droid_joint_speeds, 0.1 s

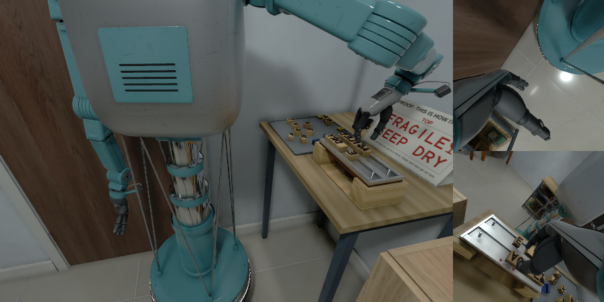R joints -63 38 58 92 90 -106 -146, -18 -548 938, 0 0 -100, -25 97 0, 20, tips 15 22 124, 15 71 125, 6 43 74. L joints -9 4 -9 22 -6 -30 28, -74 279 542, -82 -3 -57, -54 -29 79, 96, tips 15 12 123, 21 -106 124, 4 -106 125. Torso joints 419. Base. Camera -648 -204 1268, 85 8 -52, 8 -100 -3

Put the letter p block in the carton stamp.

[0.05, -0.03, 0.00, 0.03, 0.05, 0.02, 0.20, 0.79, -0.001, -0.015, 0.000, 0.000, 0.032, 0.000, 0.000, 0.000, 0.000, 0.00, 0.00, 0.00, 0.01, 0.00, 0.00, 0.00, 0.00, 0.000, 0.000, 0.000, 0.000, 0.000, 0.000, 0.000, 0.000, 0.000, 0.000, 0.000, 0.000, 0.00]
